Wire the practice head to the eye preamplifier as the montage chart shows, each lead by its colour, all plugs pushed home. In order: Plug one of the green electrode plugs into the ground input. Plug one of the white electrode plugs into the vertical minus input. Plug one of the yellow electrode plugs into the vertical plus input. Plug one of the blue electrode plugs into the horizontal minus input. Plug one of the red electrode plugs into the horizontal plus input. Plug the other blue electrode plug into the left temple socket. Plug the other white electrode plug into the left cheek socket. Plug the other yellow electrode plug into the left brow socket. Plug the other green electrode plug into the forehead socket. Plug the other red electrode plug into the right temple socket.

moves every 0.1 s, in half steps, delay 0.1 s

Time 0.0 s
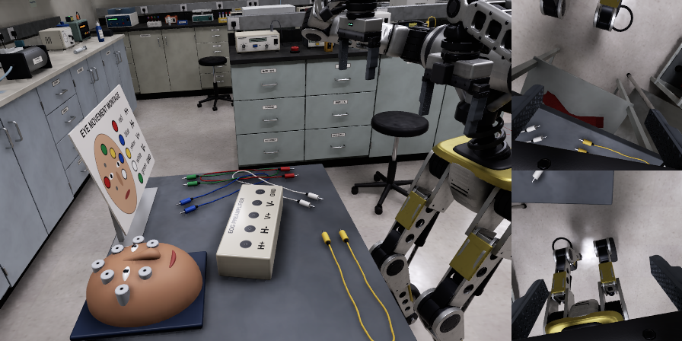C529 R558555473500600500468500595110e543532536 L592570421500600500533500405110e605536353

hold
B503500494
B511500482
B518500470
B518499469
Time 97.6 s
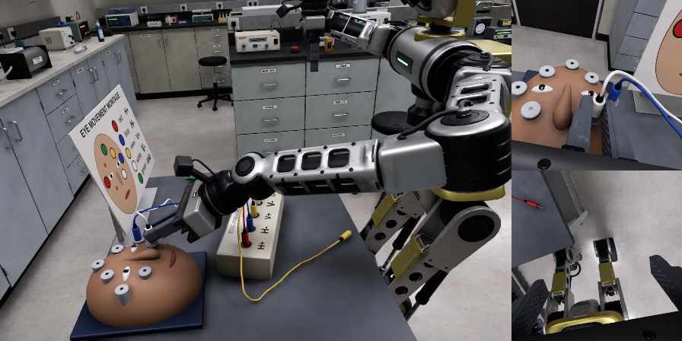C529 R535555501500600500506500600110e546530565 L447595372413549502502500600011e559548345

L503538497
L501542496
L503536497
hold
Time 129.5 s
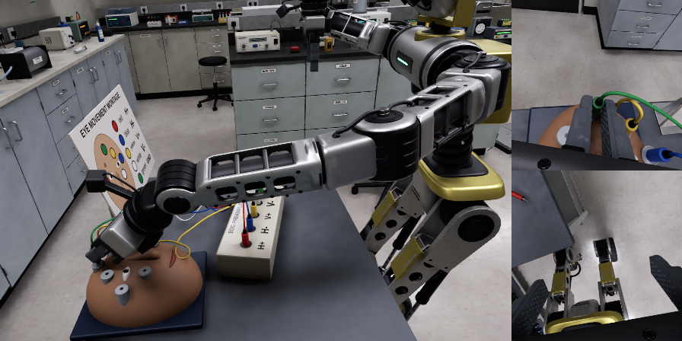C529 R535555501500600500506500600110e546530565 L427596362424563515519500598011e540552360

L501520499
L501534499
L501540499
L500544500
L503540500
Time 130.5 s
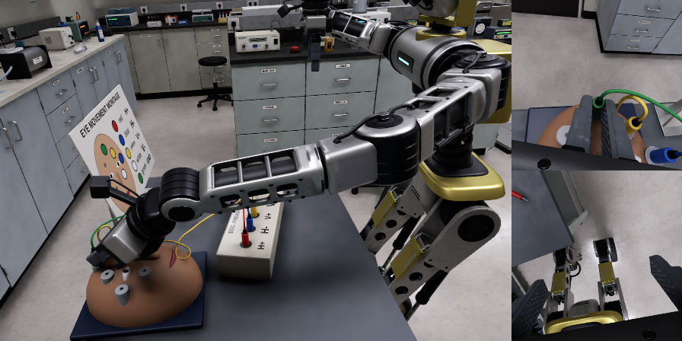C529 R536555501500600500506500600110e546530565 L427598362422561515519500598011e540554361

L503500500
L504496501
hold
L504494501
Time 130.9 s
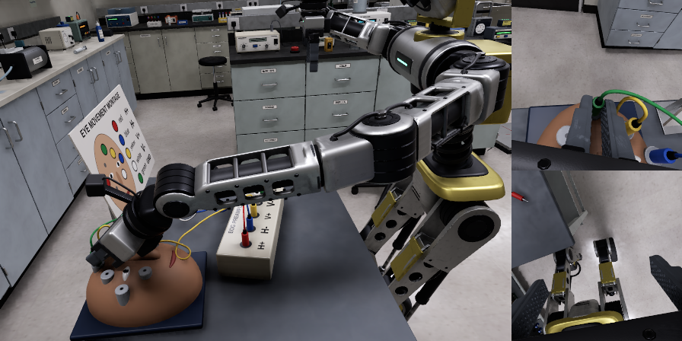C529 R535555500500600500506500600110e546530565 L427598362424564514519500598011e540553361

hold
L503494500501500499514
L503494500501500499509
hold
L501500501
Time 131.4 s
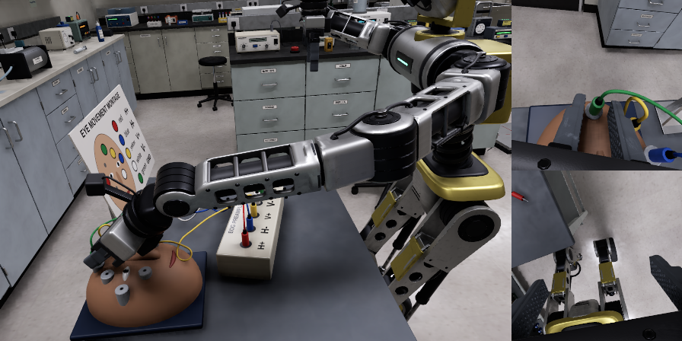C529 R535555501500600500506500600110e546530565 L427597362425564515519500598020e540552361

L501500501
L510484498e507482487
L518468495
L528450494
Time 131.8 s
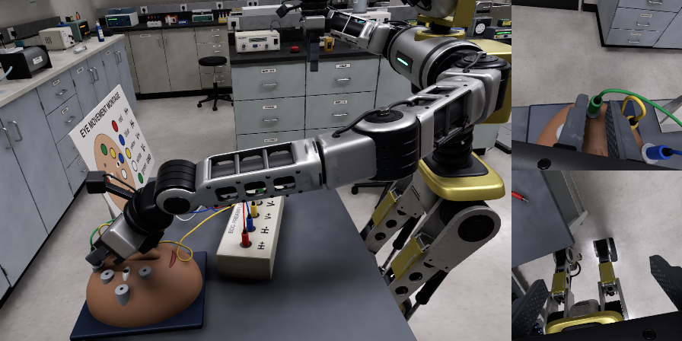C529 R535555501500600500506500600110e546530565 L428596362425564515519500598020e541551360

L537438493
L549422492501500496500
L559416498505500489512
L566444538512496476500
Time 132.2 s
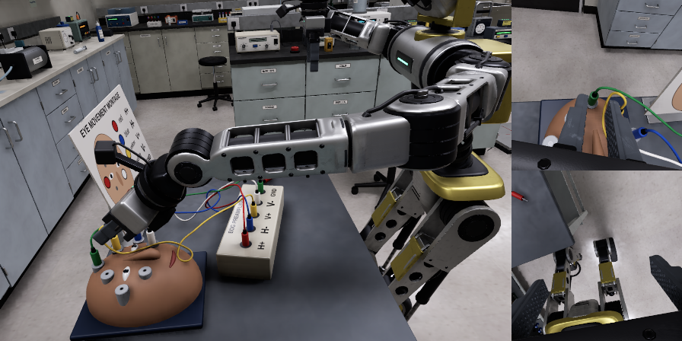C529 R535555501500600500506500600110e546530565 L438580360426566515519499598023e552541350

L567484580519494463500
L565512606521492454500
L561522613521490451500e477474522
L557522614519488451500
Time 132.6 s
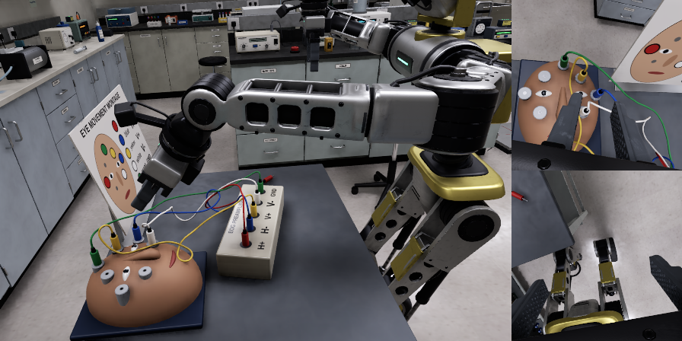C529 R535555501500600500506500600110e546530565 L452577377445581521511481598032e552535351

L555518616516488451500
L560516617513488452500
L563514620510486452500
L561516619509486450500
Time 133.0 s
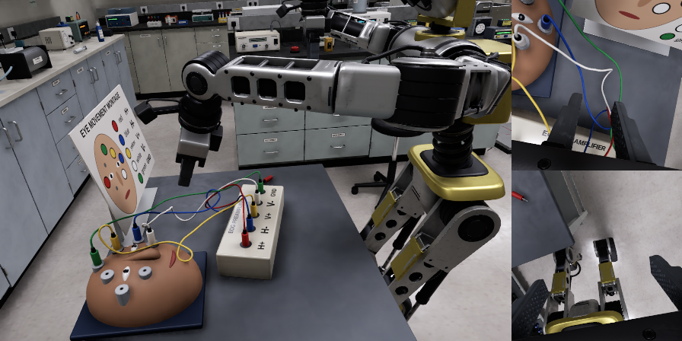C529 R535555501500600500506500600110e546530565 L464581402474593527492470595032e543532359

L560518614509486450500
L557520612506484450500e455494565
L557524612502484452500e455498571
L555536607500486453500e455514573
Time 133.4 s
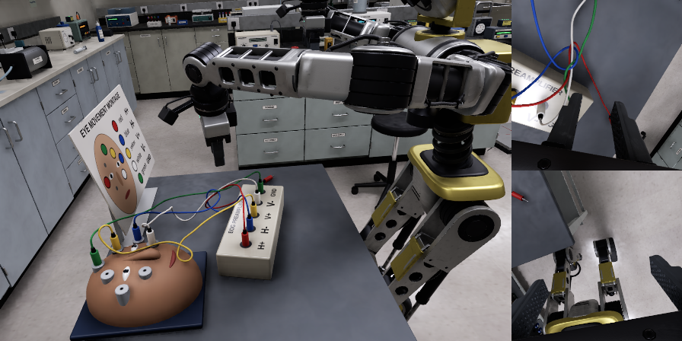C529 R535555500500600500506500600110e546530565 L476584423502595530473472592032e536531369

L552552602499486452500e457530578
L546564588497488453500
L543570574496490458500
L535566553496490466500
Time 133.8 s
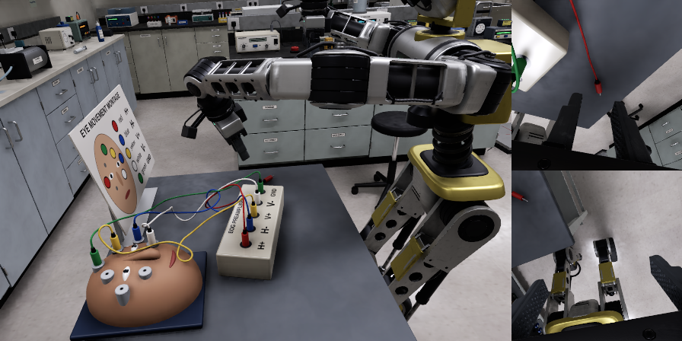C529 R535555501500600500506500600110e546530565 L488596447535589530455488588032e525539389

L528556535495492473500
L519546518497496483500
L513538510498498490500
L506520503
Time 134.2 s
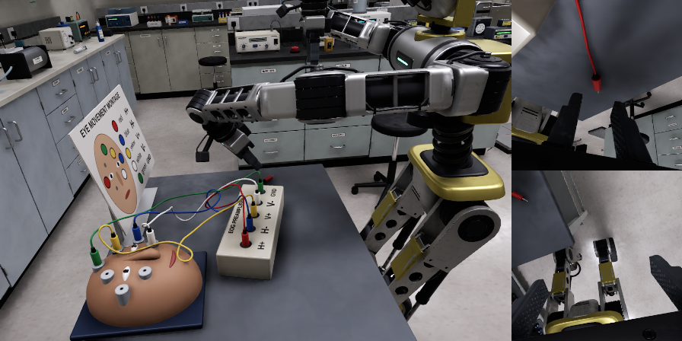C529 R535555501500600500506500600110e546530565 L493607454548582529450499586032e523546395

hold
hold
L500500500
hold
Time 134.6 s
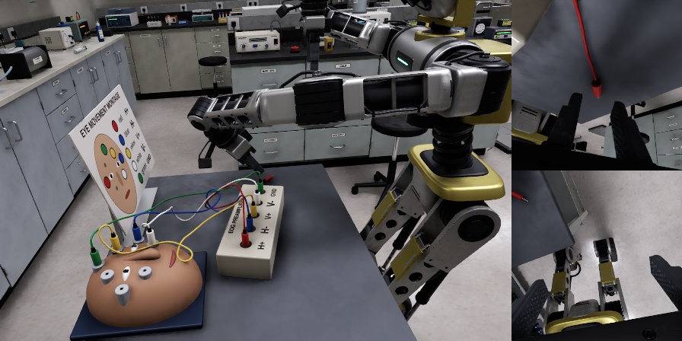C529 R535555501500600500506500600110e546530565 L494610454549582530449500586032e523547396

L507508504
L520524514500498500500
L527534518
L526534516
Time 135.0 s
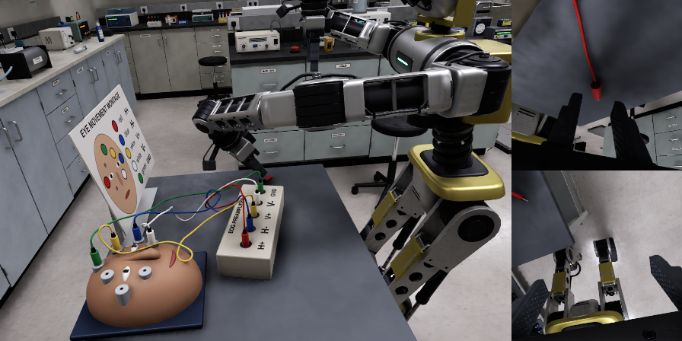C529 R535555501500600500506500600110e546530565 L498614457549582530448500586032e523549395

L519528512499498501500
L513524510
L509518505500500500500
L509514503
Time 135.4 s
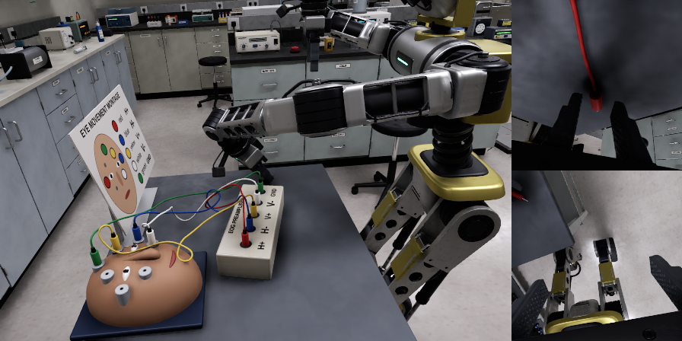C529 R535555501500600500506500600110e546530565 L501619458548582530447500585032e523550395

L506510503
hold
hold
L500502500500500500468
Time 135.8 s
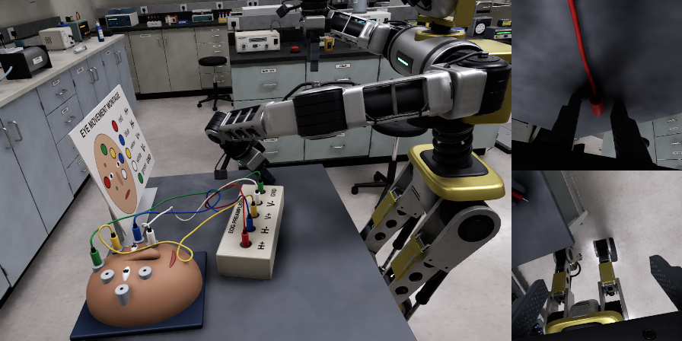C529 R535555501500600500506500600110e546530565 L502620459549582530448500585033e524552395

hold
hold
hold
hold
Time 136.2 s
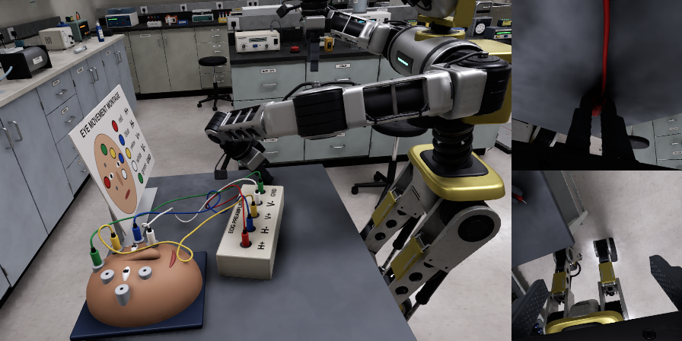C529 R535555501500600500506500600110e546530565 L502620459549582530448500585011e524552395

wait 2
L494484497
L489466495
L484446491
L483434486500502503500
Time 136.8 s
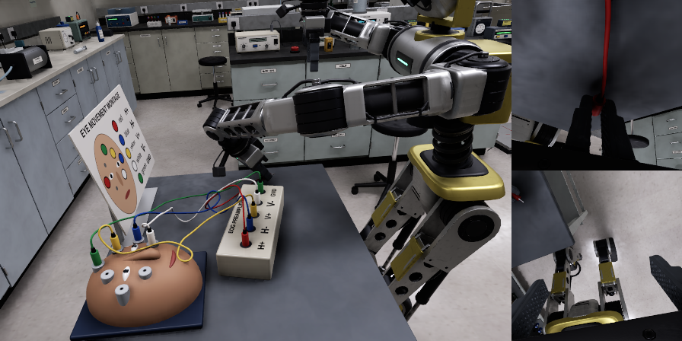C529 R535555501500600500506500600110e546530565 L500615458549582530448500585011e524548394

L475420474503504517500
L469408460506506531500
L465400444508510538500
L464398436507512539500e536430435
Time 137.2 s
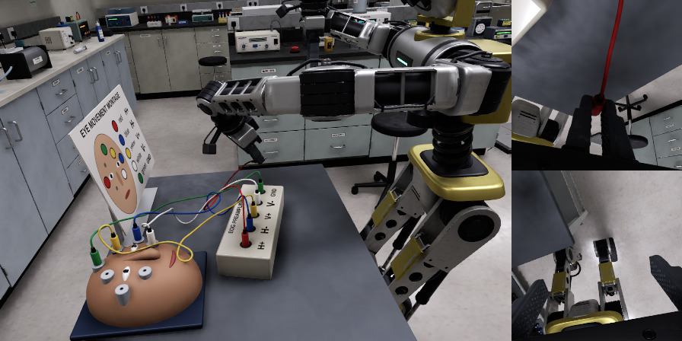C529 R535555501500600500506500600110e546530565 L495600453539587531450492586011e526540387

L461406427504510540500e542442435
L460416420503510541500e545458435
L457434409503512541500
L452450399500512541500
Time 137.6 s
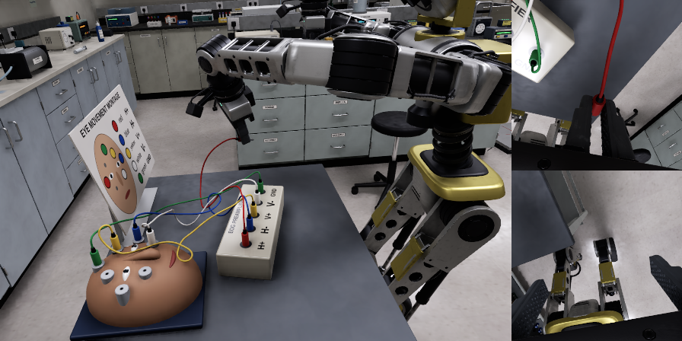C529 R535555501500600500506500600110e546530565 L486578435510594532465473590011e537527369

L449470391497512541500
L449484385495512543500
L447494384494512541500
L446496385494512541500
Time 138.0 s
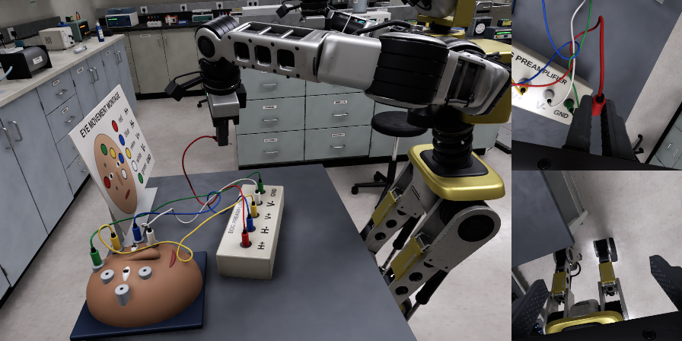C529 R535555501500600500506500600110e546530565 L475572411484594531483467593011e547529356

L445500387491510541500
L446502385490510543500e541522462
L447504384488510541500e539520468
L447506384487508540500e533524474
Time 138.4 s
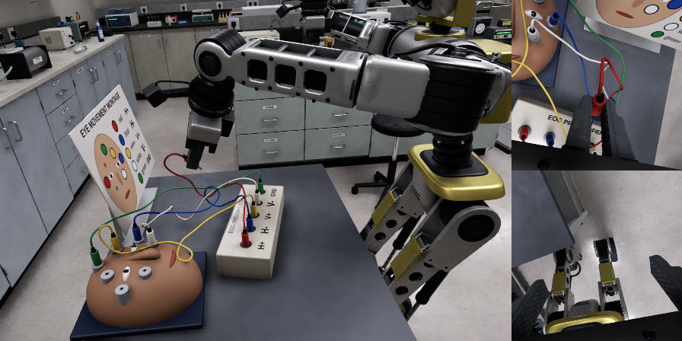C529 R535555501500600500506500600110e546530565 L465572389461588528499469595011e553533350

L447516387484508540500e526528478
L448522390484508540500e522532482
L451534395484506540500e512534487
L454546406484506537500e507536493
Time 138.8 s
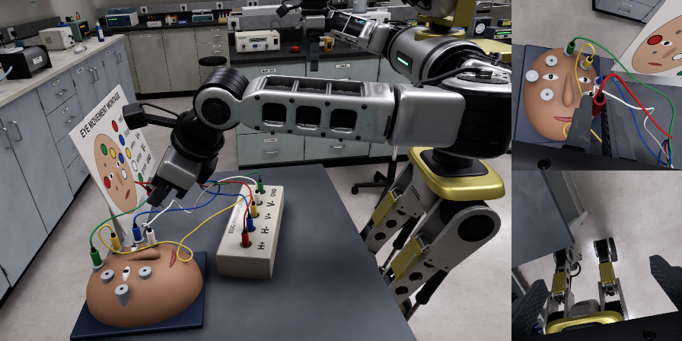C529 R535555501500600500506500600110e546530565 L453575365439576522513481597011e559538345

L461552430485504530500e499532499
L468552456488502524500
L475548479491500519500
L481542493493500513500
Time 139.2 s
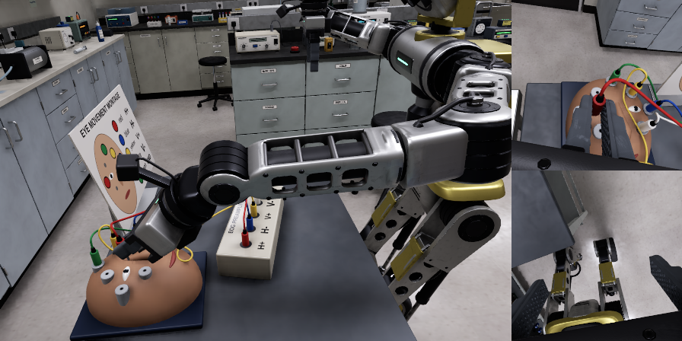C529 R535555501500600500506500600110e546530565 L444587348422561517519497598011e558547345

L487534499
L492526500
L496514502
L499504501
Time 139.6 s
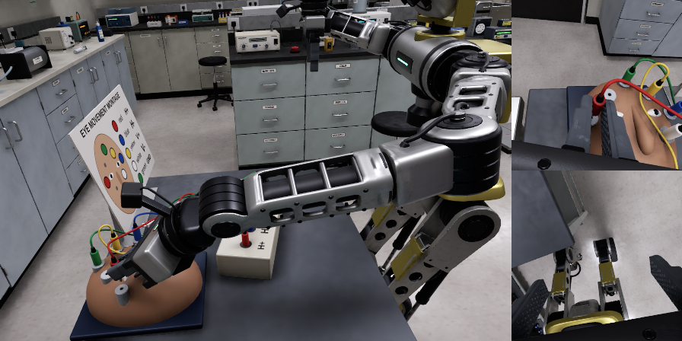C529 R535555501500600500506500600110e546530565 L442593348420558516519500598011e556550346

hold
hold
L500506500
L497512500
L496516499
